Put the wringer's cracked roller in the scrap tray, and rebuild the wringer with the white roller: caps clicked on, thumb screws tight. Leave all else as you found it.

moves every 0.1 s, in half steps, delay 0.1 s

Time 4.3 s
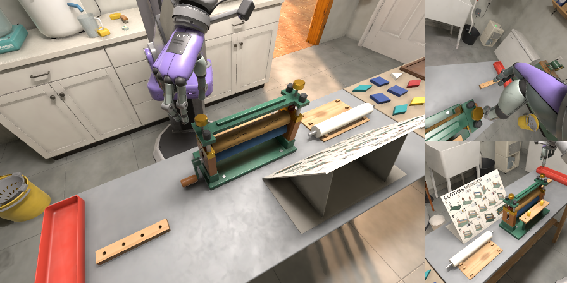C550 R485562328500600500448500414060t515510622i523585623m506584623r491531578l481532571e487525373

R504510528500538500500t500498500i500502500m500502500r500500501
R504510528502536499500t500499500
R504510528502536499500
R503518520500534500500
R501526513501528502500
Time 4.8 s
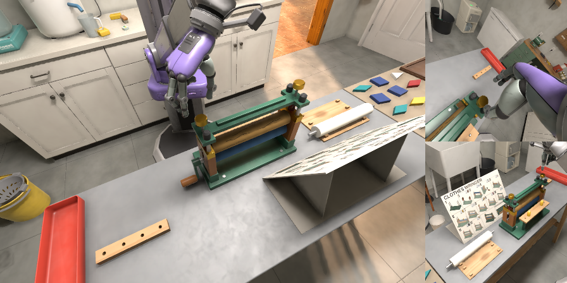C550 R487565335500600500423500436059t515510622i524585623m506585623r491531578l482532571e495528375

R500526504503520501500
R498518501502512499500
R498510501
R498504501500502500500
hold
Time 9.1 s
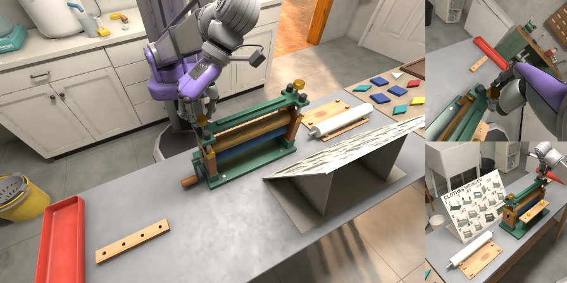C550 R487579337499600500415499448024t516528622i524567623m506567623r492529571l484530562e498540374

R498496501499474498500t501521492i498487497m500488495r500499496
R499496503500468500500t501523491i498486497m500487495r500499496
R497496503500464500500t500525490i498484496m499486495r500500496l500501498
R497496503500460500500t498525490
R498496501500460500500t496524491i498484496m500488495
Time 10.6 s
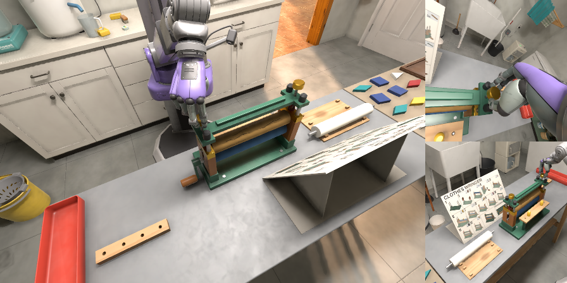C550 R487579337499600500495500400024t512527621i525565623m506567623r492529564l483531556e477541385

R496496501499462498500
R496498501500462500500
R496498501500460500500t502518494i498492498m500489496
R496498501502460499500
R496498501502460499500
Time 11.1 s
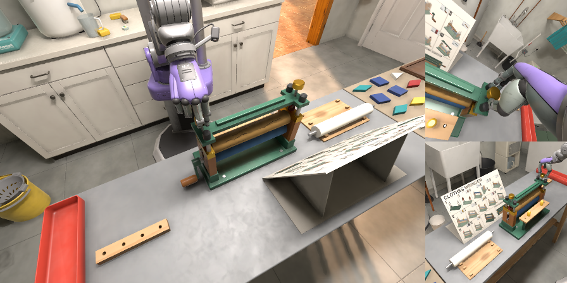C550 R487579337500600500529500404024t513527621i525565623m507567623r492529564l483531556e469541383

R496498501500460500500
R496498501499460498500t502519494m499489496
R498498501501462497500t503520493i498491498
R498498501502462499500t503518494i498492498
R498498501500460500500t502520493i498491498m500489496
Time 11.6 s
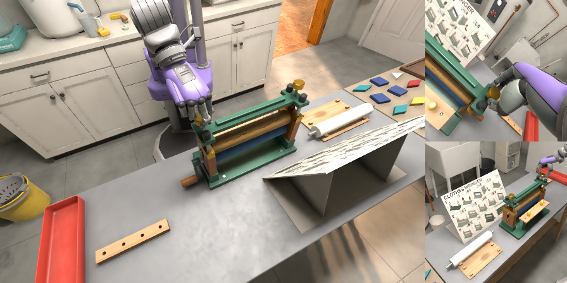C550 R487579337500600500560500420024t514527622i525565623m506567623r492529564l483531556e462541379

R498496501500460500500t501514496i498494499m500492497
R498496501502460499500t501516495i498493498m500491497
R498496501502462499500t501515495m500492497
R498496501500462500500t501517495i498492498m500491497
R497496503500462500500t502521493i498490498m500489496
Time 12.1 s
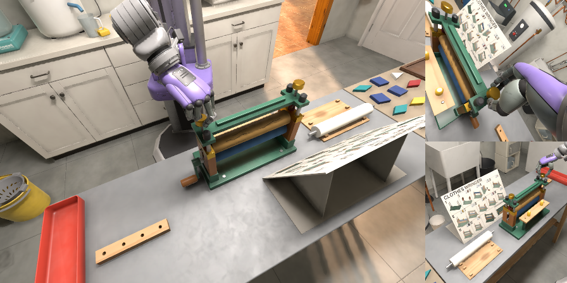C550 R487579337500600500584500446024t514527622i524566623m506567623r492529564l483531556e457540371

R497496503500460500500t503526490i498487497m500486495
R497498503502460499500t502523492i498489497m500488495
R498498501502468499500t502523491i498488497m500487495
R498498501500482500500t501521493i498490498m500489496
Rt501516495i499493498m500492497
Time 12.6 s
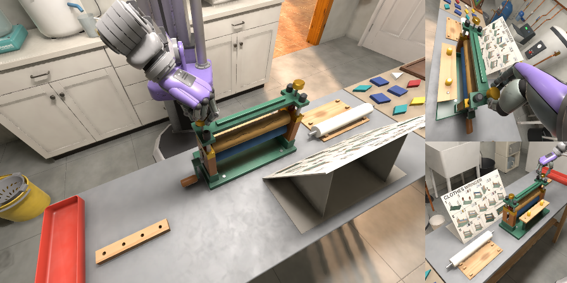C550 R487579337500600500597500476024t515527622i524566623m506566623r492529564l483531556e455540362

hold
Rt501515495
hold
Rt501518494i498491498m500490496
Rt501514496i499493499m500492498
Rt500505499i500498500m500497499r500500499
Rt500499500i500501500m500501500r500500499
R499498503r499500500
Rt500499500i500501500m500501500r499500500
Ri500501500m500501500r500500499
Rt500497500i500503500m500503500r500500499
Rt500494500i500507500m500507500r500500503l500499504
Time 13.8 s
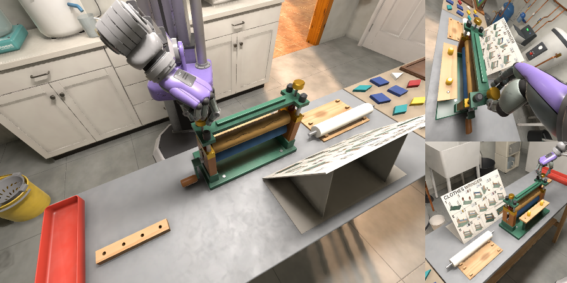C550 R487579337500600500597500476029t515524622i524568623m506569623r492529565l483531557e455540362

Rt500493500i500509500m500508500r500501507l499500505
Rr500501505l499501509
Rr499500503l500501508
Ri499501500r499501503l500501504
Rr499501503l500501502
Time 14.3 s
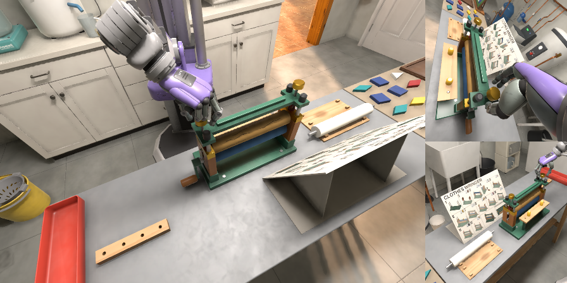C550 R487579337500600500597500476045t515517622i524577623m506578623r492529571l482531565e455540362

Rr500501503l500501502
Rr500501503l500501502
Rr500501503l500501502
Rl501500503
hold
Rr500500501
Rl500500501e497500499
hold
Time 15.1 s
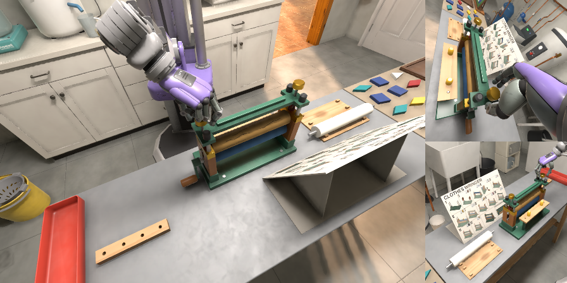C550 R487579337500600500597500476046t515517622i523578623m506578623r491531578l482532570e455540362

Re499500498
R498500501
Re500498500
Re498498501
Re499494503
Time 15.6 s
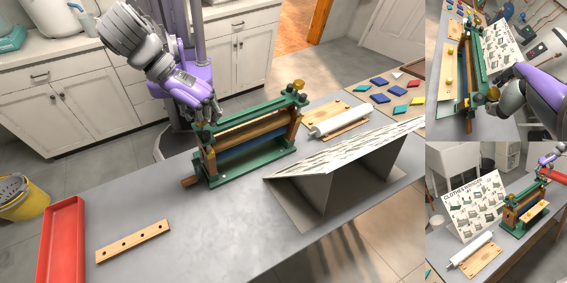C550 R487579337500600500597500476046t515517622i523578623m506578623r491531578l482532570e455539362

Re498498501
Re499496503
hold
Re498498501
Re498496501
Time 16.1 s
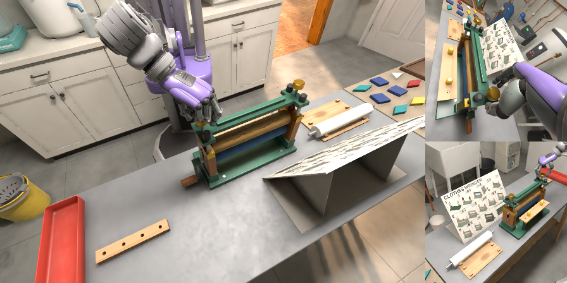C550 R487579337500600500597500476046t515517622i523578623m506578623r491531578l482532570e455538362

Re498494501
R497500503e499496503
Re499496503
Re499494503
Re501494502
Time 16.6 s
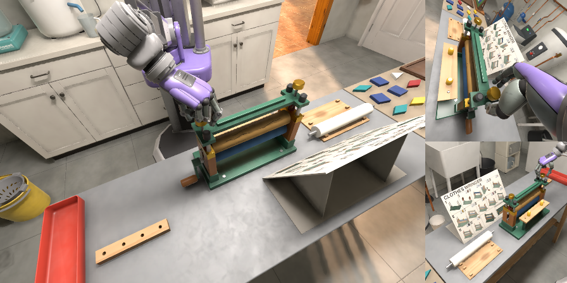C550 R487579337500600500597500476046t515517622i523578623m506578623r491531578l482532570e455537363

Re501494502
Re501494502
Re501492502
R498496501e500492500
Re498492501
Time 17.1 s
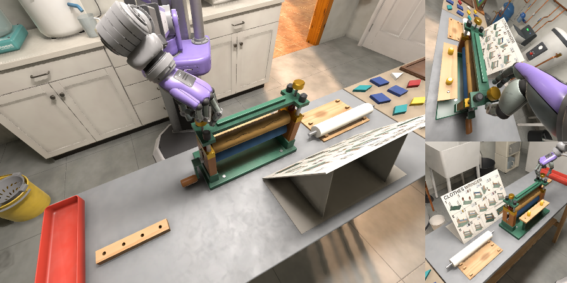C550 R487579337500600500597500476046t515517622i523578623m506578623r491531578l482532570e455535364

Re499492503
Re499494503
Re501492502
Re499492503
R499496503e498494501
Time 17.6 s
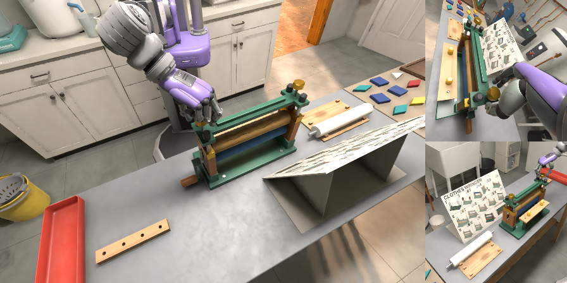C550 R487579337500600500597500476046t515517622i523578623m506578623r491531578l482532570e455534364

Re498496501
hold
Re498496501
hold
hold
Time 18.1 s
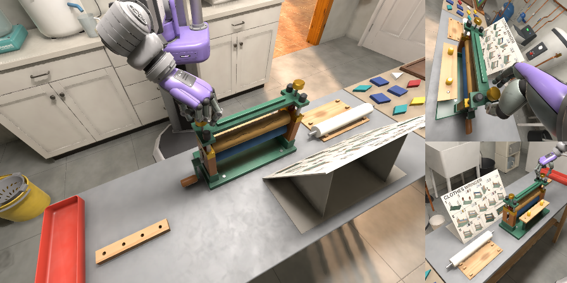C550 R487579337500600500597500476046t515517622i523578623m506578623r491531578l482532570e455532364

hold
hold
R498496501499508498500
R498496501501518497500
R499498503500528500500
R499498503500534500500
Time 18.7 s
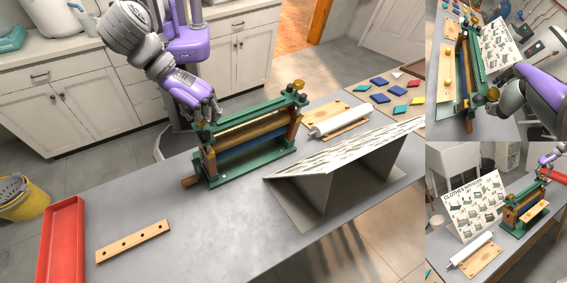C550 R487579337501600500596500471046t515517622i523578623m506578623r491531578l482532570e455533366

R499496503500538500500
R496496501500538500500
R496498501498538501500
R496498501498540501500
R498498501500540500500
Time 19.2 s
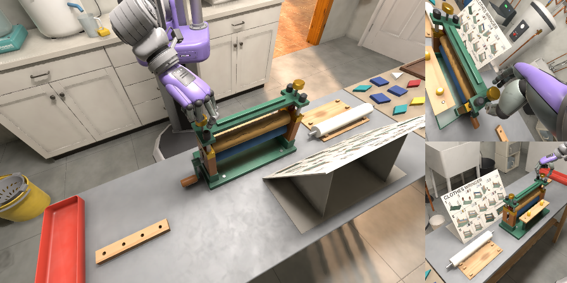C550 R487579337500600500581500441046t515517622i523578623m506578623r491531578l482532570e457533374

R498498501500538500500
R499498503498538501500
R499498503498538501500
R499498503500540500500
R499498503500540500500
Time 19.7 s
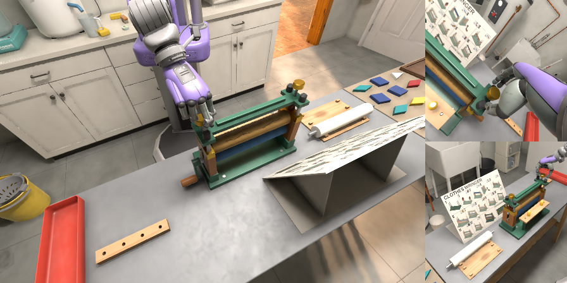C550 R487579337500600500556500417046t515517622i523578623m506578623r491531578l482532570e462533381

R499498503498538501500
R496498501498538501500
R498498501500538500500
R498498501500540500500
R499500503500540500500
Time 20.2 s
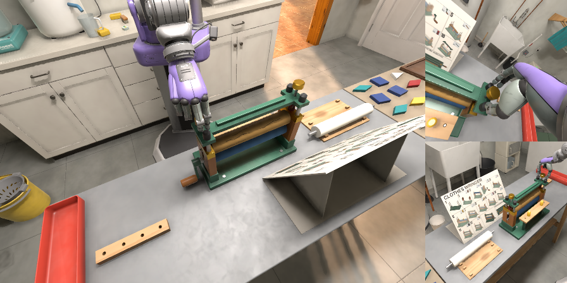C550 R487578337500600500524500403046t515517622i523578623m506578623r491531578l482532570e468533386

R496500501500538500500
R498498501500538500500
R498498501500538500500
R501498502499540503500
R498498501501540502500
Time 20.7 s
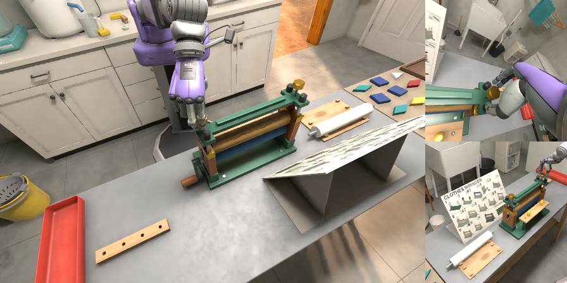C550 R487579337501600500489500401046t515517622i523578623m506578623r491531578l482532570e476533387

R498498501500538500500
R496498501500538500500
R499498503500538500500
R499496503500540500500
R498498501501540502500
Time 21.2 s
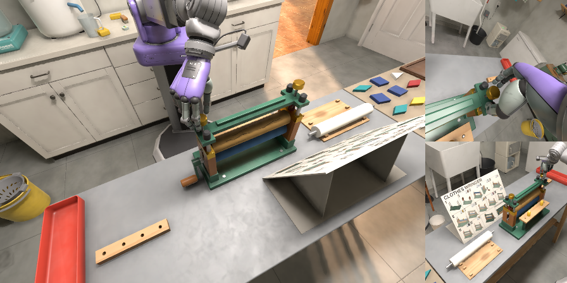C550 R487579337501600500456500410046t515517622i523578623m506578623r491531578l482532570e484533386

R497498499501538502500
R498498501500538500500
R498498501500538500500
R498498501500540500500
R500500500500538500500
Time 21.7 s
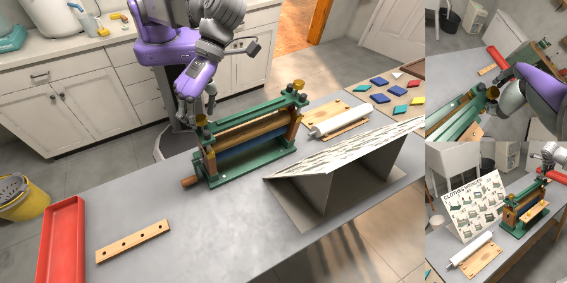C550 R487578337500600499427499431046t515517622i523578623m506578623r491531578l482532570e492533381

R498498501500540500500
R498498501502540499500
R498498501502538499500
R498498501501538502500
R498498501501538502500
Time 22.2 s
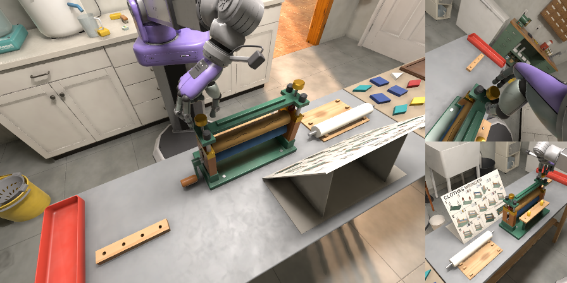C550 R487579337500600499408500461046t515517622i523578623m506578623r491531578l482532570e498532373

R498498501500538500500
R498498501502538499500
R498498501502538499500
R498498501500532500500
R496500501499522498500
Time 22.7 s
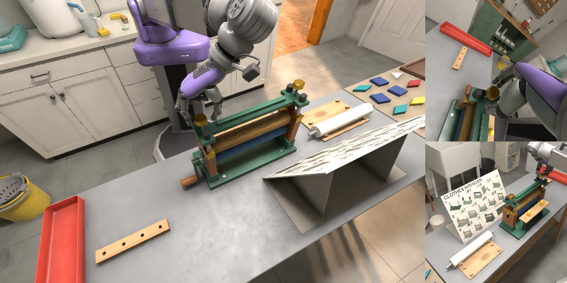C550 R488578337500600500400500494046t515517622i523578623m506578623r491531578l482532570e502532364

R496500501499510498500
hold
R499498503500500500500
hold
Rt500502500i500498500m500497500
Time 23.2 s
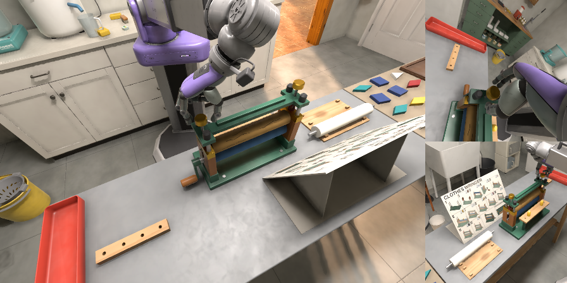C550 R487579337500600499400500504046t515517622i523578623m506578623r491531578l482532570e503532361

Rt500505500i500495500m500494500
Rt500508500i500492500m500491500
Rt500510500i500490500m500494500
Rt500509500i500496500m500494500
Rt500503500m500496500
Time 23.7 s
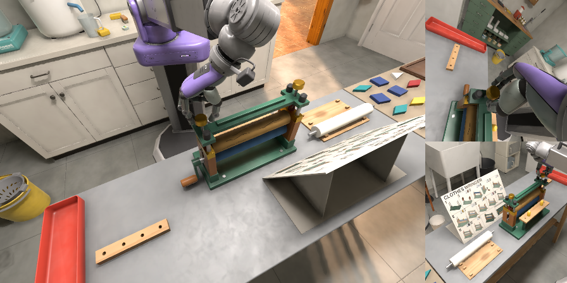C550 R488579337500600499400500504030t515524622i523570623m506569623r491531578l482532570e503532361

R498498501t501506498i500495499m500495498r500500499
Rt503521492i499486497m499488495r500499496l501500497
Rt503525490i498484497m499486494l502499496
Ri498486497r500499496
Ri498486497r500499496l502499496
Rt503522492m500488496r500499496l501499496
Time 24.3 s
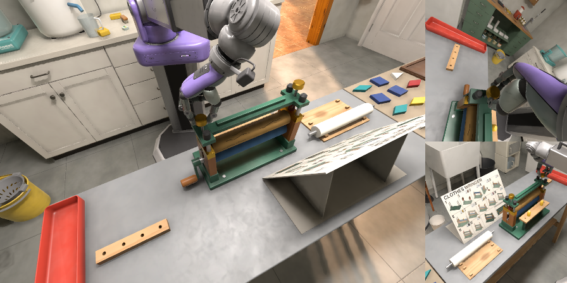C550 R487579337500600499400500504024t515528622i524567623m506567623r492530575l483531566e503532361

Rt503521492i498487497m500489496r500499496l501499496
Rt502519493i498488497r500499496l501499496
Rt502518494i498489498m500490497r500499496
R499496503500496500500t502516495i498490498m500491497r500499496l500500498
R499494503500490500500r500499496
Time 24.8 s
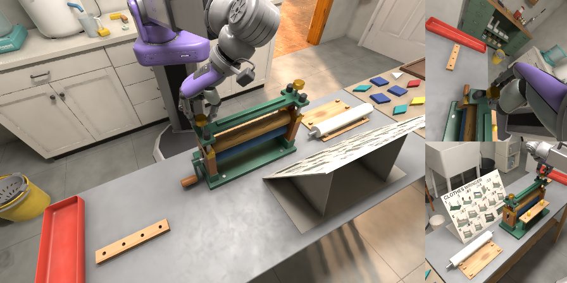C550 R487579337500600499400500504024t515528622i524568623m506567623r492529569l484530560e503532361

R499496503500480500500t502515495i499490498m500492497r500500496l500501499
R499496503500468500500l500501499
R499496503500460500500r500500497l500501499
R499496503500458500500r500500497
R499496503500460500500
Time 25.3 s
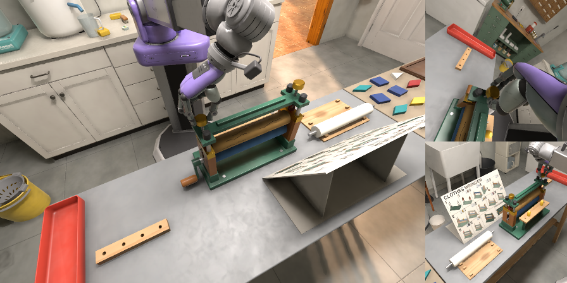C550 R487579337500600500402500480024t516528622i524568623m506567623r492528565l483531557e501532367

R499496503500460500500
R499496503500458500500
R498496501499458498500
R498496501499460498500
R498496501497460499500
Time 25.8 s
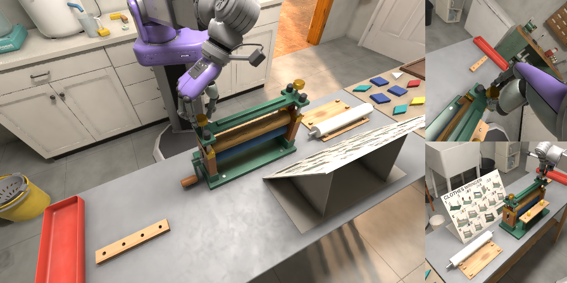C550 R487579337500600500418500443024t515528622i524568623m506567623r492528564l483531557e495532377

R498496501498458501500
R498494501500458500500
R499494503499460498500
R499494503499460498500
R499494503499460498500
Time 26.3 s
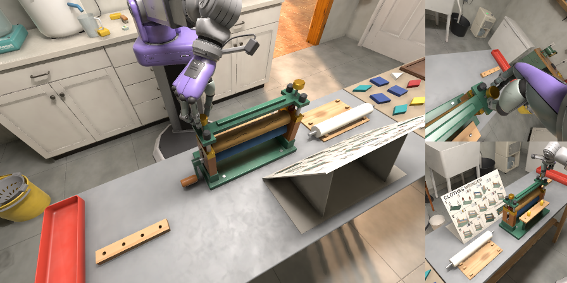C550 R487578337500600500441500419024t515528622i524568623m506567623r492528564l483531557e490533383

R499494503500460500500
R496494501500460500500
R498496501499458498500
R498496501499458498500
R499496503499460498500
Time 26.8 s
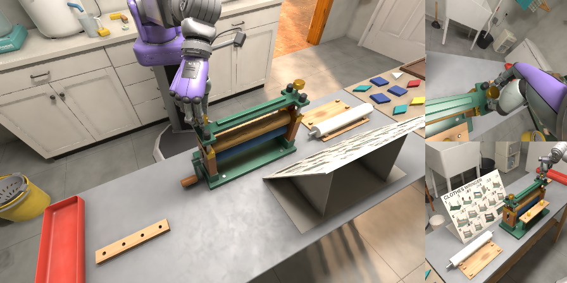C550 R487578337500600500474500403024t515527622i524567623m506567623r492528564l483531557e481533387

R499494503500460500500
R499494503500460500500
R496496501499460498500
R497496503499460498500
R497496503500458500500
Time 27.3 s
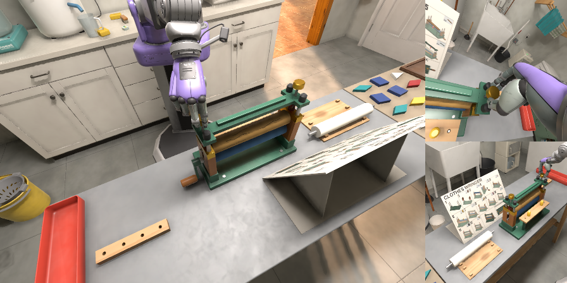C550 R487578337500600500510500400024t515527622i524567623m506567623r492528564l483531557e472533387

R499496503500460500500t500516495i498489498l501500500
R499496503499460498500
R499494503501460497500
R496494501502458499500
R496496501500460500500t502515496i499491498
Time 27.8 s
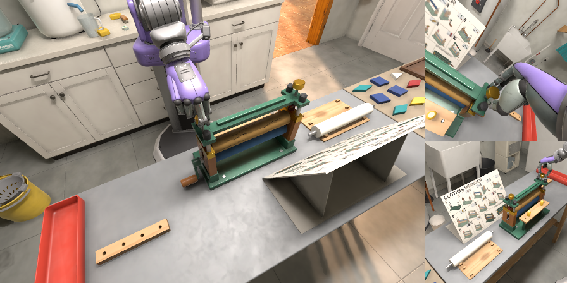C550 R487578337500600500545500411024t514527622i524567623m506567623r492528564l483531556e465533384

R496496501500460500500
R499496503500460500500t502514496m500494498
R498496501500458500500i498492498
R497496503499460498500
R497494503501460497500t502515495
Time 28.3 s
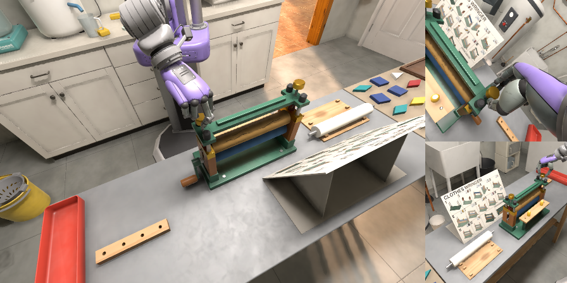C550 R487578337500600500574500433025t515527622i524567623m506566623r492528564l483531556e459533378

R499494503502460499500t502517495i499490498m500493498
R498494501500460500500t502518494i499488497m500491497
R498494501500460500500
R498494501500460500500
R499494503500458500500
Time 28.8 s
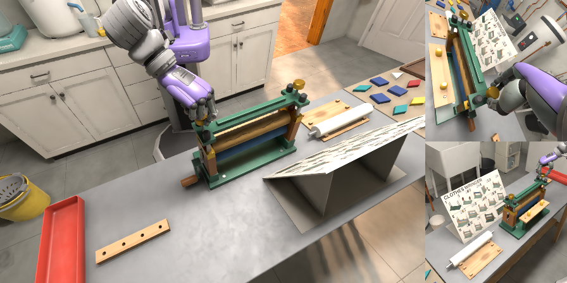C550 R487578336500600500593500463024t515527622i524567623m506566623r492528564l483531556e455532369

R497494503502464499500
R497494503502474499500t502520493
R499494503500486500500
hold
hold
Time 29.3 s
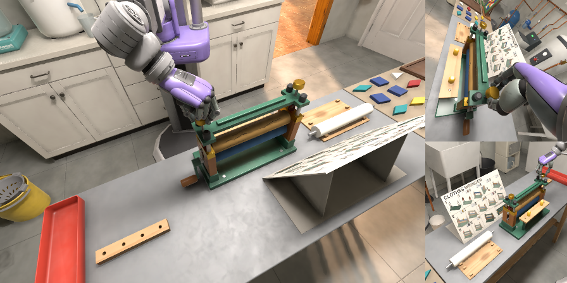C550 R487578336500600500599500486024t515527622i524567623m506566623r492528564l483531556e455532361

Rt501515495i498491498m500493497
Rt500505498i499497499m500498499
Rt500499500i500501500m500501500r500501500
Rr500501500
R496496501i500501500m500501500r500499500
Rt501500500i500501500m500501500r500499500
Rt500498500i500503500m500503500
Rt500494500i500506500m500507500r500500503l500500503
